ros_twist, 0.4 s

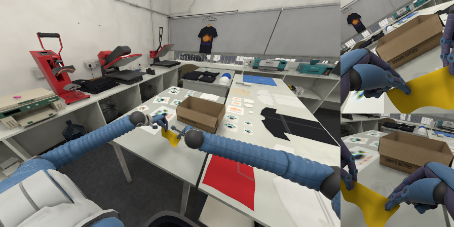R 572 262 129, 14 58 -80, 99 -7 12, 0, tips 12 31 144, 15 45 143, 6 36 78, -10 35 58. L 580 366 135, 30 -31 -90, -95 1 -32, 0, tips 17 -33 144, 15 -49 143, 6 -33 76, -9 -32 68. Camera 78 49 648, 73 41 -54, 49 -87 0

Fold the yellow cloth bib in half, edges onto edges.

right_twist: {linear: {x: 0.012, y: -0.003, z: -0.073}, angular: {x: -0.07, y: 0.32, z: -0.05}}
right_gripper: {position: 0.000}
right_thumb: {thumb_x: 0.000, thumb_y: 0.000, thumb_z: 0.000}
right_index: {index_x: 0.000, index_y: 0.000, index_z: 0.000}
right_middle: {middle_x: 0.000, middle_y: 0.000, middle_z: 0.000}
right_ring: {ring_x: 0.000, ring_y: 0.000, ring_z: 0.000}
left_twist: {linear: {x: 0.015, y: 0.014, z: -0.088}, angular: {x: 0.01, y: 0.41, z: -0.06}}
left_gripper: {position: 0.000}
left_thumb: {thumb_x: 0.000, thumb_y: 0.000, thumb_z: 0.000}
left_index: {index_x: 0.000, index_y: 0.000, index_z: 0.000}
left_middle: {middle_x: 0.000, middle_y: 0.000, middle_z: 0.000}
left_ring: {ring_x: 0.000, ring_y: 0.000, ring_z: 0.000}
